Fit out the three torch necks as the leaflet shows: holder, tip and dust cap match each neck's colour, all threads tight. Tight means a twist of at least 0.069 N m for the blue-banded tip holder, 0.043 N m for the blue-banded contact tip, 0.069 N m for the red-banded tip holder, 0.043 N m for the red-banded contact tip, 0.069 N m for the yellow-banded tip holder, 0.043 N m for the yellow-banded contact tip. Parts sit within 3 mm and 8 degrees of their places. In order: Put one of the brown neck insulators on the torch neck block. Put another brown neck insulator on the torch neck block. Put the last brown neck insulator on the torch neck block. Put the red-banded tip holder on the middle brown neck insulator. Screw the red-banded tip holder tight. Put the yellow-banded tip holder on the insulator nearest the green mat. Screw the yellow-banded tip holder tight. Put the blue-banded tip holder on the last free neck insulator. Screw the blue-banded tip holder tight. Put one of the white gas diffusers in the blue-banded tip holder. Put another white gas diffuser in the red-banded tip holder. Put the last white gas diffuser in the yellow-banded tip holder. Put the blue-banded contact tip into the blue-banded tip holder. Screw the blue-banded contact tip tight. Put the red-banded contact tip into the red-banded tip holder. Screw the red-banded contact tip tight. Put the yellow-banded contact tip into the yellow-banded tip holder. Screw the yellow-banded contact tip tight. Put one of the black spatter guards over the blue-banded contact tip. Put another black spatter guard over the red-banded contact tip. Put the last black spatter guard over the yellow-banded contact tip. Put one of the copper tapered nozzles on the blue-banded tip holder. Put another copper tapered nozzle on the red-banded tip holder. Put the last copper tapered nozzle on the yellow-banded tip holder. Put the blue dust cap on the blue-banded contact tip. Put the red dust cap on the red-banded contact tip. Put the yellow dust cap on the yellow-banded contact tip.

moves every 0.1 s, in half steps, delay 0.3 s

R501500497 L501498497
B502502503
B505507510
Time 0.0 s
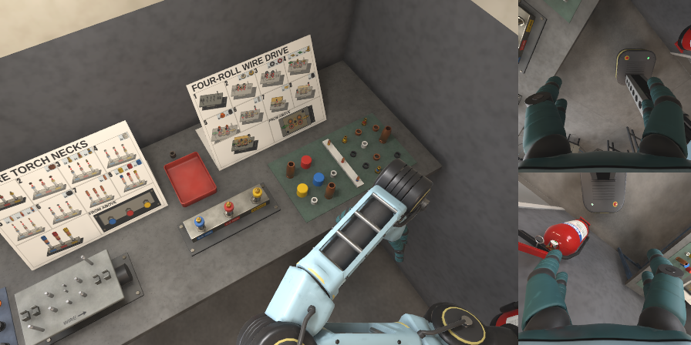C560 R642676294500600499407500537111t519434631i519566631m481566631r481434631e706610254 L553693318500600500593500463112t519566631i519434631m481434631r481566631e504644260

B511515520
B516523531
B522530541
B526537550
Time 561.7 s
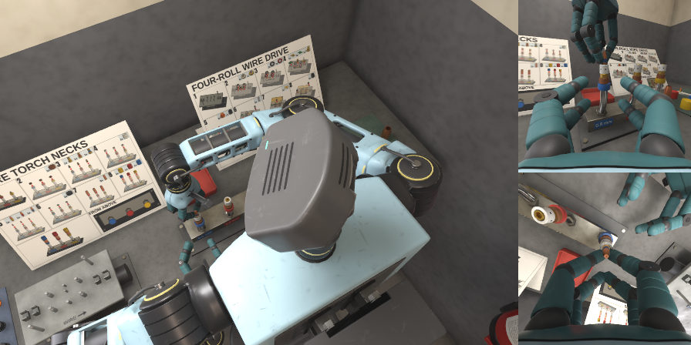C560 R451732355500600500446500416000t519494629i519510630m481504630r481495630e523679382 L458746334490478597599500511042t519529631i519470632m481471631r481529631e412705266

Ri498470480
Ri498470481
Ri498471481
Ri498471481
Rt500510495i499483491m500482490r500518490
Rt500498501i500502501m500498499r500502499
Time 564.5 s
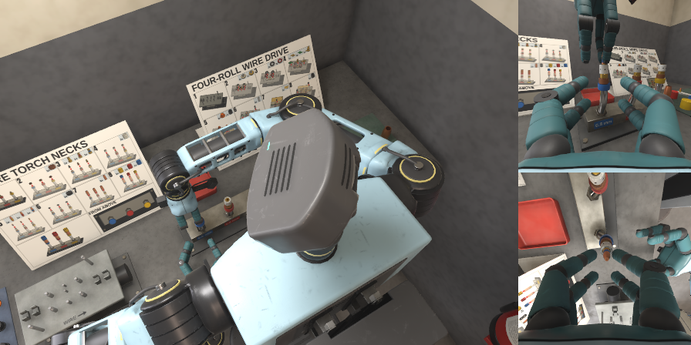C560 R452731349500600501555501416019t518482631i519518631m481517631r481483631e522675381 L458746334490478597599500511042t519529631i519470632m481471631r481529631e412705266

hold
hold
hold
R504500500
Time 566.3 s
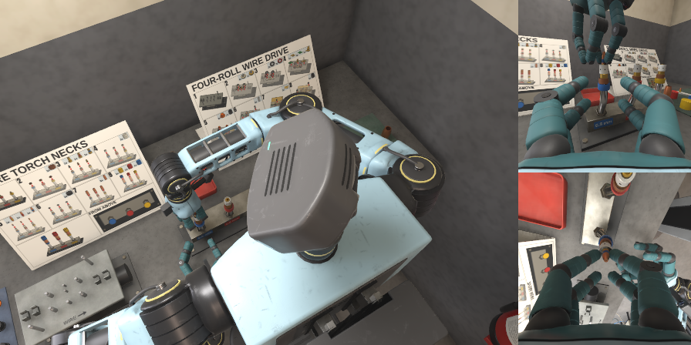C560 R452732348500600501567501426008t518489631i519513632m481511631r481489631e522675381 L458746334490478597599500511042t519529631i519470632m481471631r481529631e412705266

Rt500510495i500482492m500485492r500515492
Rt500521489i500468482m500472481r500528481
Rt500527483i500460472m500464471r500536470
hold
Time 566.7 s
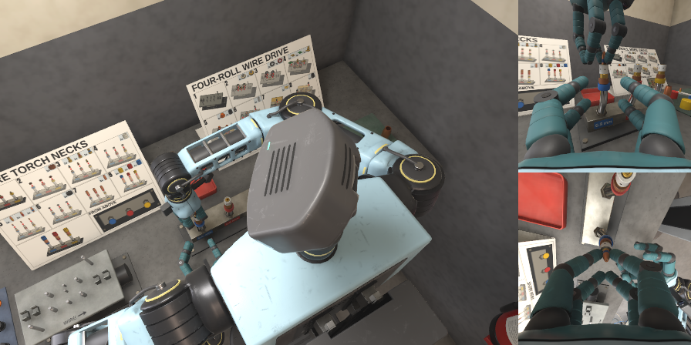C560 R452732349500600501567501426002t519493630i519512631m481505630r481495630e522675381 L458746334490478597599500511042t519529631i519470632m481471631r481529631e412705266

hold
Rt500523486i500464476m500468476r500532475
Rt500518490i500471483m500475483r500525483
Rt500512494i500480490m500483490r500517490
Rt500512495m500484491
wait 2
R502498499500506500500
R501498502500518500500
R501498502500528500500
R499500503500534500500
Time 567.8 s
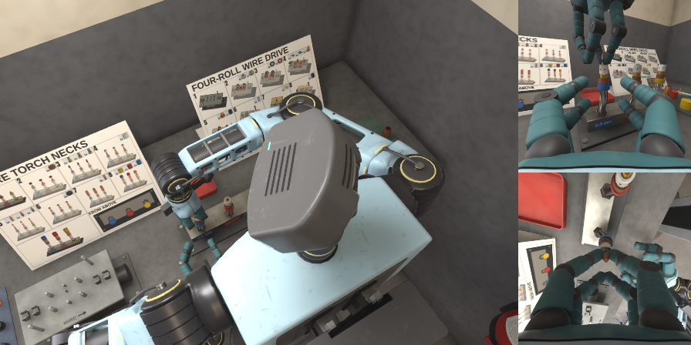C560 R452732349500600501566501425003t519492631i519512631m481506630r481495630e522675381 L458746334490478597599500511042t519529631i519470632m481471631r481529631e412705265

R499500503500536500500
R500500504500538500500
R500500504500538500500t500514493i501478489m500481489r500519489
R502500504500538500500t500516492i501476488m500479488r500522487
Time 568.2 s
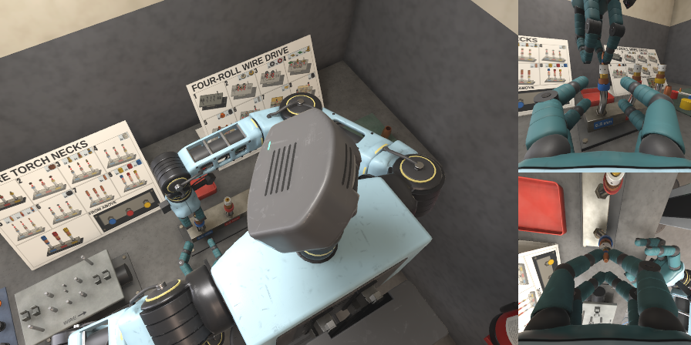C560 R452732349500600500554500416003t519492631i519512631m481506630r481495630e522675381 L458746334490478597599500511042t519529631i519470632m481471631r481529631e412705265

R502500504500538500500i501475487m500478487r500522486
R502500504501538502500t500516491i501475486r500523486
R502500504501534502500t500519489i501471483m500475483r500526482
R503500503500526500500t501521488i501468480m500471480r500529479
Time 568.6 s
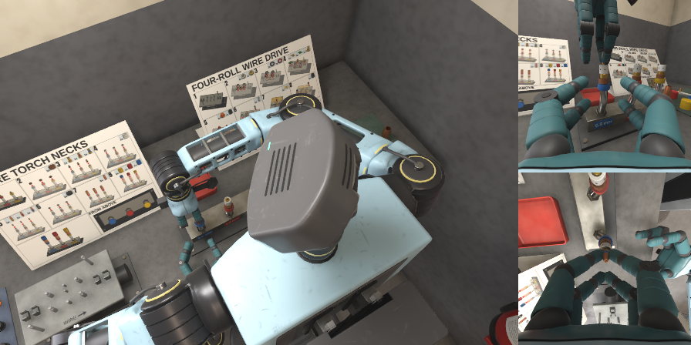C560 R452732350500600500532500405003t518492631i519512631m481505630r481495630e522676381 L458746334490478597599500511042t519529631i519470632m481471631r481529631e412705265

R503498497500490500500i501468480
Ri501468480
hold
hold
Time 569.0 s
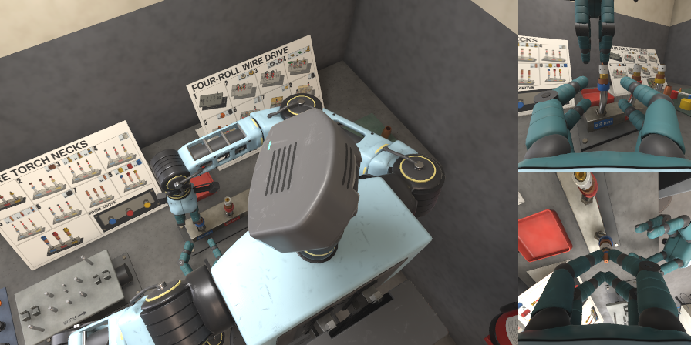C560 R452732351500600501522501402002t517493630i519512631m481505630r481495630e522676381 L458746334490478597599500511042t519529631i519470632m481471631r481529631e412705265

hold
Rt501524485i500463475m500467475r500533474
Rt501525484i500462473m500466473r500535472
hold
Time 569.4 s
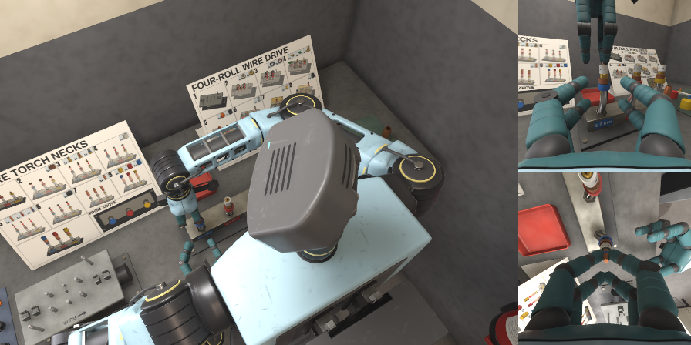C560 R452732350500600501530501404002t518493630i519511631m481505630r481496630e522676381 L458746334490478597599500511042t519529631i519470632m481471631r481529631e412705265

hold
R503498501500508500500
R503498503500520500500
R502498505500534500500
R502498505500540500500
R502498505500544500500
R502498505500544500500
R502498505500538500500
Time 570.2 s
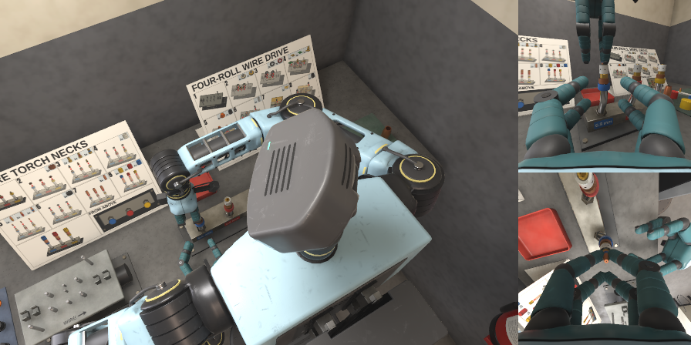C560 R452732351501600501516501401002t518493630i519511631m481505630r481496630e522676381 L458746334490478597599500511042t519529631i519470632m481471631r481529631e412705265

hold
hold
R499498498500496500500
hold
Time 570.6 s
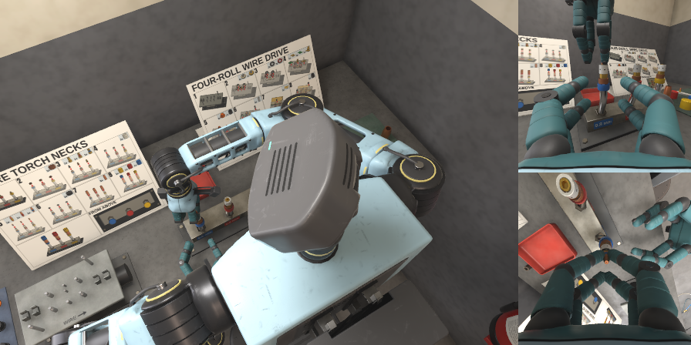C560 R452732352501600500495500400000t519494629i519511631m481505630r481496630e523677381 L458746334490478597599500511042t519529631i519470632m481471631r481529631e412705265

hold
hold
hold
hold
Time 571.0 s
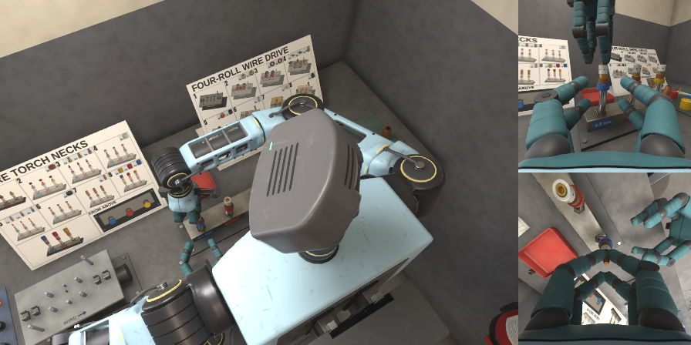C560 R453732352501600500496500400000t519495629i519510631m481505630r481496630e522677381 L458746334490478597599500511042t519529631i519470632m481471631r481529631e412705265

R497498499501500502500
hold
Rt499522486i500463472
hold
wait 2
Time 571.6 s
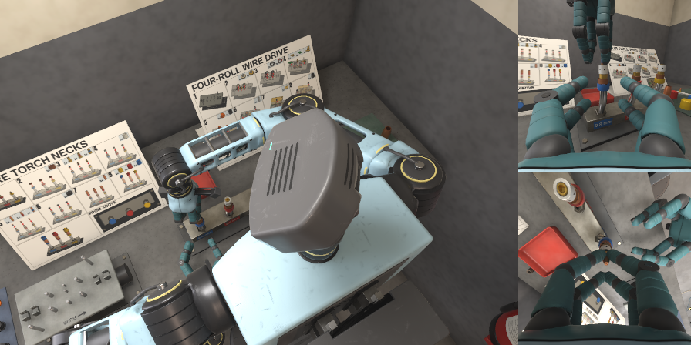C560 R453732352500600500496500400000t519495629i519510630m481505630r481496630e523677381 L458746334490478597599500511042t519529631i519470632m481471631r481529631e412705265

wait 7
Ri501463472
Ri501463472
R502500499i501463472
Ri501463472
Ri501463472
Ri502463472
Rt499520488i502466476m500468476r500532475
Rt499507497i501486493m500484491r500516491
R492498501t500493503i500507502m500505501r500494501
Rt500486503i500512502m500511501r500488501
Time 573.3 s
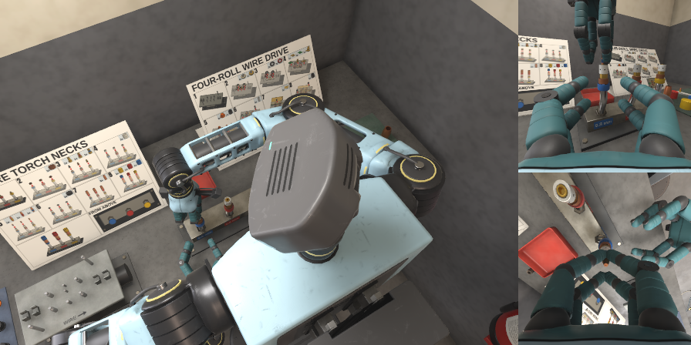C560 R454732351500600500496500400000t519498628i519506629m481505630r481496630e523677382 L459746334490478597599500511042t519529631i519470632m481471631r481529631e412705265

Rt499484503i500513502m500511501r500488501
Rt499485501i500512501
Rt499495500i500505500
Rt499500500i500499500m500502500
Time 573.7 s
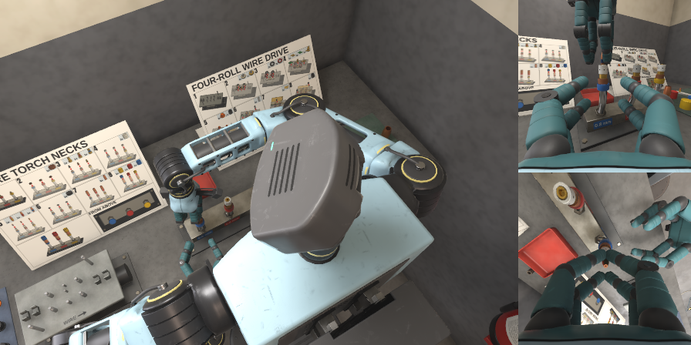C560 R452732352500600500496500400012t519486631i519515631m481513631r481487631e523677382 L458746334490478597599500511042t519529631i519470632m481471631r481529631e412705265

Rt500503500
Rm500501500
Ri500499500
hold
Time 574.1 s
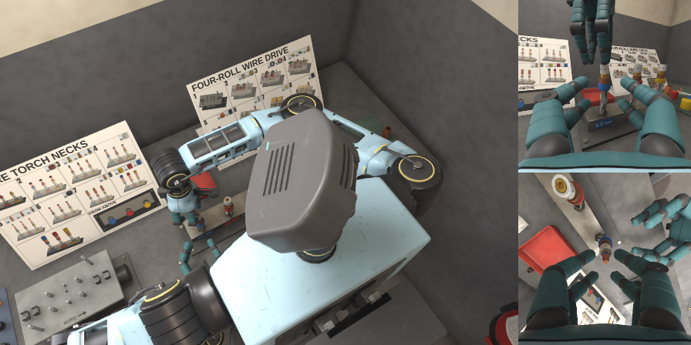C560 R452732352500600500497500400022t518481631i519519631m481517631r481483631e523677382 L458746334490478597599500511042t519529631i519470632m481471631r481529631e412705265

hold
hold
R501498497500484500500
R499498494500464500500
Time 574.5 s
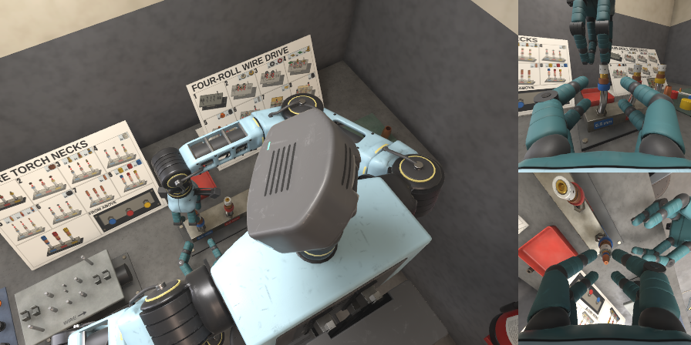C560 R452732352500600500497500400018t518483631i519518631m481517631r481483631e523677382 L458746334490478597599500511042t519529631i519470632m481471631r481529631e412705265

R499498492500436500500
R501498488500416500500
R503498488500416500500
R506498489500428500500
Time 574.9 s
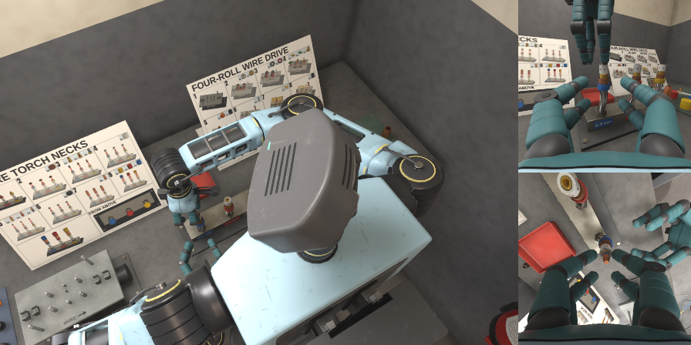C560 R452732351500600500512500401018t518483631i519518631m481518631r481483631e522676381 L458746334490478597599500511042t519529631i519470632m481471631r481529631e412705266

R506498493500454500500
hold
hold
hold
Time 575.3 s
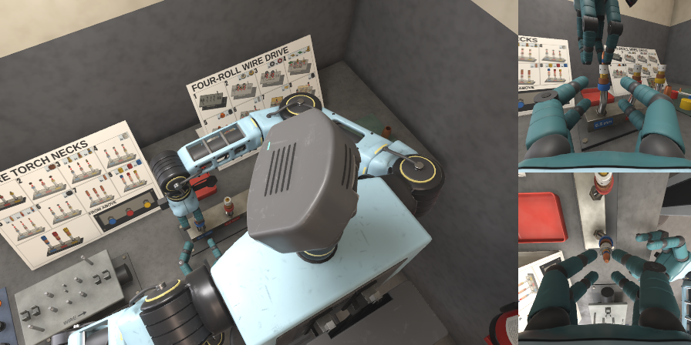C560 R452732350500600500552500414018t518483631i519518631m481518631r481483631e522675381 L458746334490478597599500511042t519529631i519470632m481471631r481529631e412705266

hold
R501498497
R500498496
hold
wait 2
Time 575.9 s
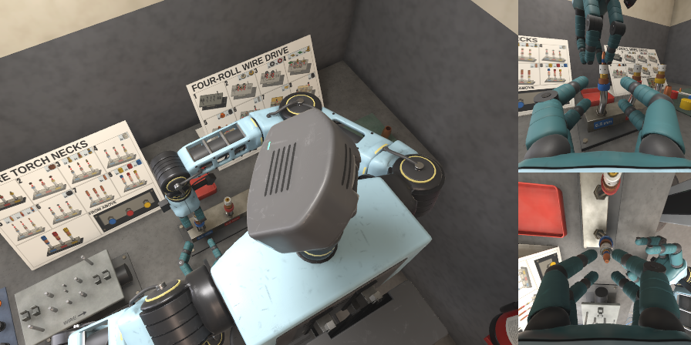C560 R452732349500600500554500416018t518483631i519518631m481518631r481483631e521675381 L458746334490478597599500511042t519529631i519470632m481471631r481529631e412705266

hold
hold
R502500499
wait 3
R504498498t500504500i500495500m500495500r500506500
hold
Rt500504500i500495500m500495500r500506500
Rt500504500i500495500m500495500r500506500
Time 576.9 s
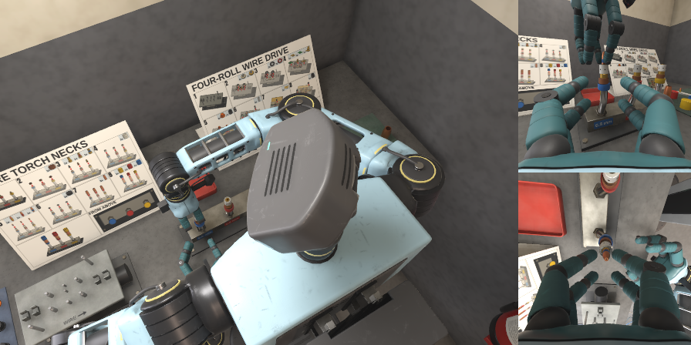C560 R451732349501600500554500416018t518483631i519518631m481517631r481483631e521675380 L458746334490478597599500511042t519529631i519470632m481471631r481529631e412705266

Rt500504500i500499500m500495500r500506500
Rt500504500m500495500r500506500
Rt500504500m500495500r500505500
Rt500499500m500495500
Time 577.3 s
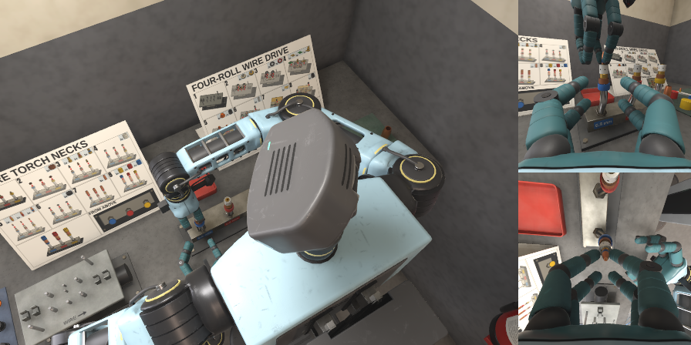C560 R452732349500600500554500416009t518488631i519513631m481512631r481490631e521675380 L458746334490478597599500511042t519529631i519470632m481471631r481529631e412705266

Rt500509496i500483493m500486493r500515492
Rt500518490i500469483m500473482r500528481
Rt500526484i500460472m500464471r500537469
Ri500462472r500536470
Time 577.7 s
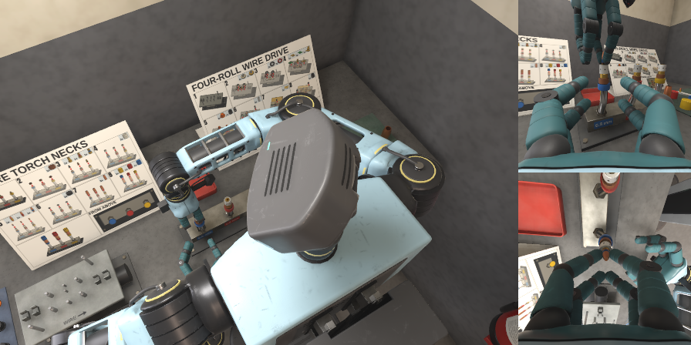C560 R452732349501600500554500416007t518490631i519514632m481507632r481494632e521675381 L458746334490478597599500511042t519529631i519470632m481471631r481529631e412705266

hold
hold
Rt500522487i500465476m500468476r500533475
Rt500524485i500462473m500465472r500536471
hold
Rt501524485i500462472
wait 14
R503498503501516502500
R502498505501532502500
R501498508500546500500
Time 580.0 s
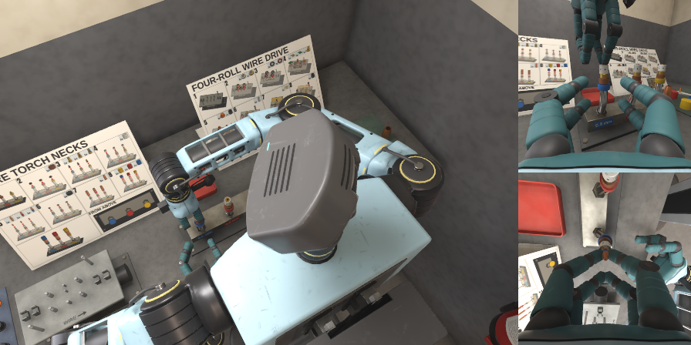C560 R451732349500600500554500416002t519492630i519511631m481505630r481496631e521675381 L458746334490478597599500511042t519529631i519470632m481471631r481529631e412705266

R501498508500550500500
R501498508502552499500
R501498508502550499500
R502498505500536500500t501521488i500466477m500469477r500532476
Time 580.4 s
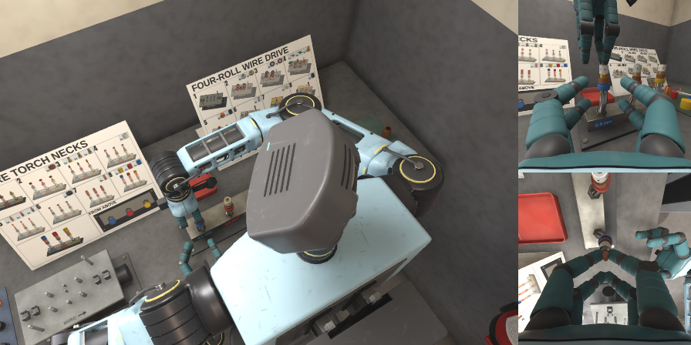C560 R451732350500600500536500407002t518492630i519511631m481505630r481496631e521675381 L458746334490478597599500511042t519529631i519470632m481471631r481529631e412705266

Rt501523487i500463474m500467474r500534473
R505498502501508502500t501524486i500462472m500465472r500536471
hold
hold
